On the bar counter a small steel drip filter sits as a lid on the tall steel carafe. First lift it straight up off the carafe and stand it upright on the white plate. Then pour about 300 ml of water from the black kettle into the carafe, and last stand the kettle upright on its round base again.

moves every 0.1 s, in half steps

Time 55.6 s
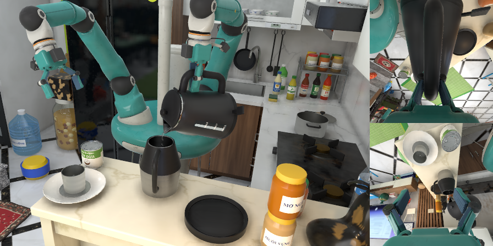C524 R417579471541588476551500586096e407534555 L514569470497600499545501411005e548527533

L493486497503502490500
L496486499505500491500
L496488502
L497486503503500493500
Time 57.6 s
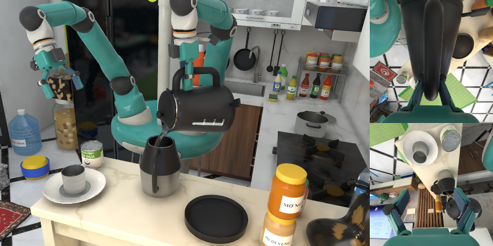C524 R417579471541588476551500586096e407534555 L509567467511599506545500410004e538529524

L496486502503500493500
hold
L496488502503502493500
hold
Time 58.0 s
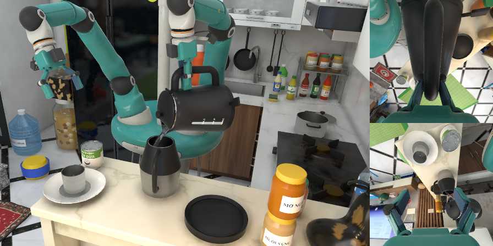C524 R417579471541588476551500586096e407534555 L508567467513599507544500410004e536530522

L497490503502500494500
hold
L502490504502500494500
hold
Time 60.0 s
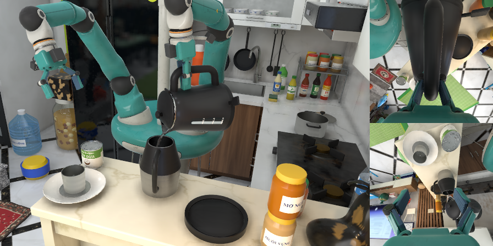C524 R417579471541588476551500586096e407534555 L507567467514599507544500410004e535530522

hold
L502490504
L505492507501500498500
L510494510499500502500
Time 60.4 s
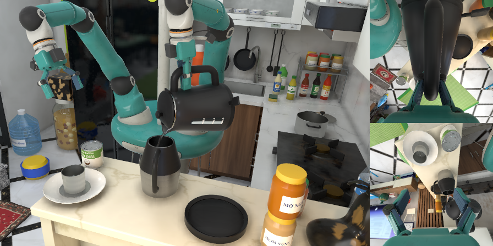C524 R417579471541588476551500586096e407534555 L508567467514599507544500410004e536530522

L517498514495500509500
L523502519494500513500
L530504524492500516500
L533506526491500521500
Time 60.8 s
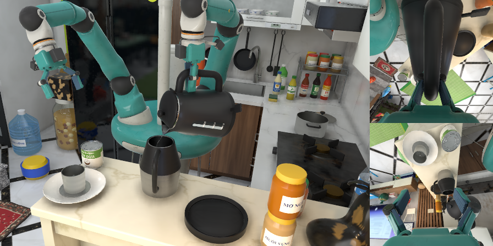C524 R417579471541588476551500586096e407534555 L512569470500600500544500410004e546527532

L533504529490498522500
L533502532489494520500
L526500534489490517500
L521500538489486517500
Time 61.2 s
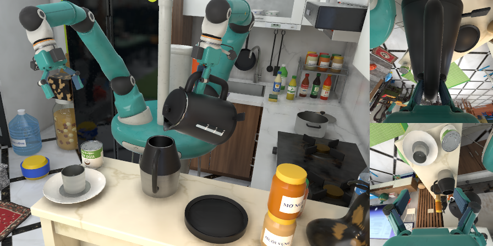C524 R417579471541588476551500586096e407534555 L518572475483598490547500412004e558526548

L518500538489484520500
L518500538488482518500
L519496528487480516500
L518494512487478513500
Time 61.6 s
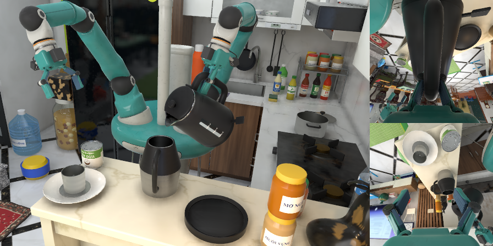C524 R417579471541588476551500586096e407534555 L522575483468592475559499420004e565528565

L519492492486478511500
L519490477484476513500
L520488470483476512500
L521488468482476509500
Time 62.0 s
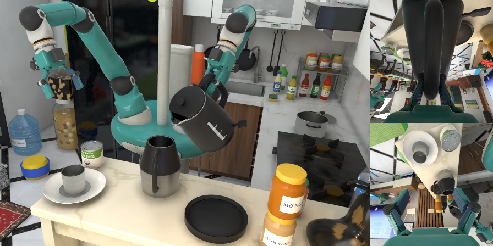C524 R417579471541588476551500586096e407534555 L526575479465584458573496432004e565529573

L521486468482476509500
L522484466484476510500
L522484466483476512500
L521486468483476512500
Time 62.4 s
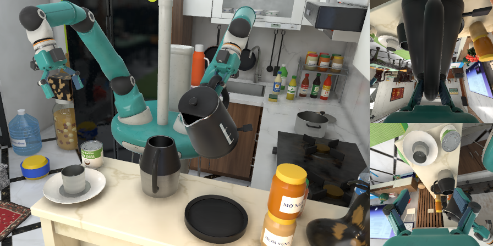C524 R417579471541588476551500586096e407534555 L530574471468575442584495447004e564529575

L520488470481476510500
L520488470480478512500
L517488470480478512500
L516484467477478512500
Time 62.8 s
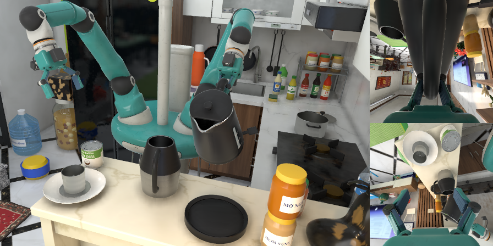C524 R417579471541588476551500586096e407534555 L534574464472565429592497460005e563528576

L512488469478482511500
L511490468477484510500
L505492468475486508500
L501494467472490506500
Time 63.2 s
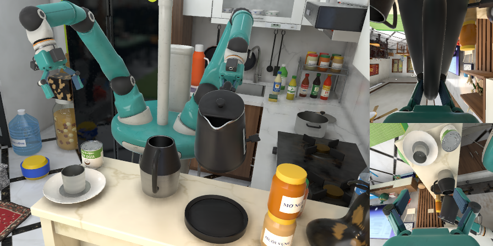C524 R417579471541588476551500586096e407534555 L537574455479547414597498475004e562528574

L497494469472490506500
L497494469471488504500
L500496469471486504500
L497498472471492504500
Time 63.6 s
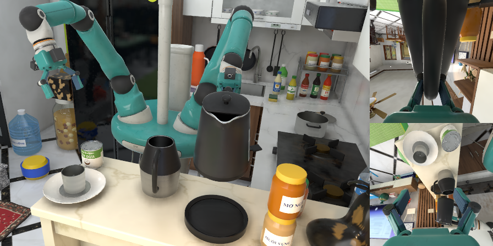C524 R417579471541588476551500586096e407533555 L536574449484529406598498482004e561525565

L497494475473494504500
L496492479476494504500
L496490486482496503500
L496488492487498503500
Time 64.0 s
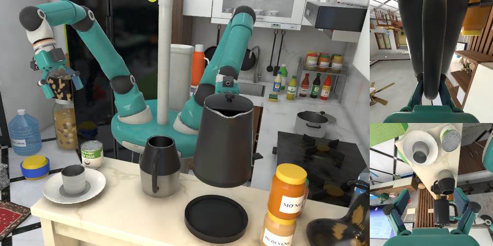C524 R417579471541588476551500586096e407533555 L536576442488512401599499488004e560525555

L498488499492498501500
hold
hold
L500490503
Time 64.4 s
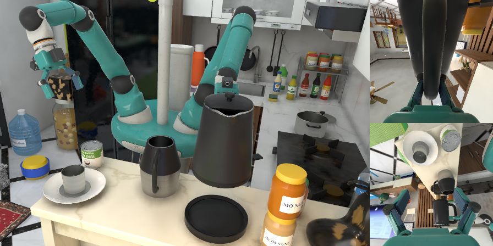C524 R417579471541588476551500586096e407533555 L535576442489511401599499489004e560525554

hold
hold
hold
R500500503e501510498 L500494503e500510497
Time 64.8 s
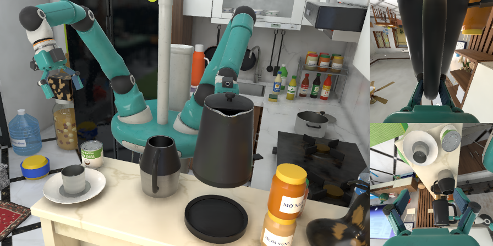C524 R417579471541588476551500586096e407533555 L536575442489510401599499489004e560525554

R500508503e501520498 L500504503e500520497
R500522503e500530500 L500518503e500530497
R500536503e500536500 L500530503e499538492
R499548504e499540502 L499542504e499542486
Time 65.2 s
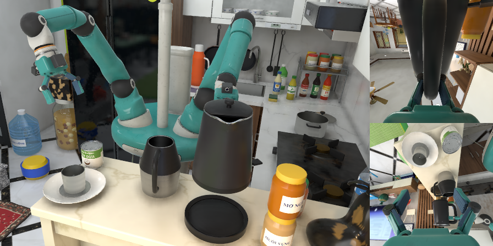C524 R417583471541588476551500586096e407539555 L536580442489510401599499489004e560531553

R499544504e499540502 L499538504493500502500e499542489
R500538503e500540500 L499534504492500504500e499542492
R500536503e501542498 L500528503e500542497
R500536503e501542498 L500532503494500501500e500542500
